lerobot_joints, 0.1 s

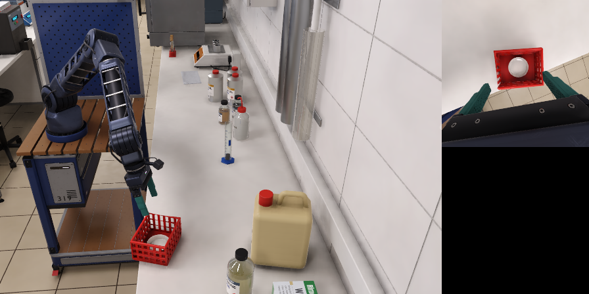R joints -46 49 -32 72 41 55 104, 950 393 1006, 16 25 -95, 98 -17 12, 110. Camera 2017 523 1843, -86 8 -51, 9 100 1
{"j1.pos": -46.2, "j2.pos": 48.5, "j3.pos": -32.2, "j4.pos": 71.9, "j5.pos": 40.6, "j6.pos": 54.9, "j7.pos": 104.4, "grip.pos": 100}

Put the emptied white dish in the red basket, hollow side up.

{"j1.pos": -47.3, "j2.pos": 44.3, "j3.pos": -32.0, "j4.pos": 77.9, "j5.pos": 42.2, "j6.pos": 49.3, "j7.pos": 101.1, "grip.pos": 100}
